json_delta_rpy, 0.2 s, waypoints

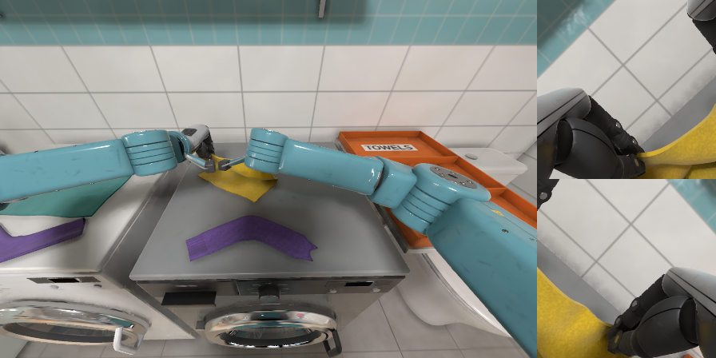R 657 19 99, 43 0 -90, 90 0 43, 0, tips 15 40 126, 22 46 124, 4 50 127. L 655 171 117, 50 -3 -87, -87 4 -50, 0, tips 15 -39 125, 22 -48 125, 3 -46 125. Base. Head 0 40. Camera 208 0 395, 76 0 -65, 0 -100 0

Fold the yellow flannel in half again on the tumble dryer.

{"right": {"position": {"x": -5.3, "y": -2.2, "z": 53.6}, "thumb": {"thumb_x": 4.0, "thumb_y": 39.0, "thumb_z": -19.0}, "index": {"index_x": -4.0, "index_y": -21.0, "index_z": -11.0}, "middle": {"middle_x": 1.7, "middle_y": -15.5, "middle_z": -9.1}}, "left": {"position": {"x": -5.8, "y": 1.3, "z": 43.4}, "rotation": {"roll": 0.4, "pitch": 5.2, "yaw": 2.3}, "thumb": {"thumb_x": 4.4, "thumb_y": -34.9, "thumb_z": -17.9}, "index": {"index_x": -3.8, "index_y": 22.0, "index_z": -11.4}, "middle": {"middle_x": 3.2, "middle_y": 10.6, "middle_z": -6.5}}, "base": {"forward": 0.6, "left": 0.3, "turn_left": 0.0}, "head": {"pan": 0.1, "tilt": 0.0}}
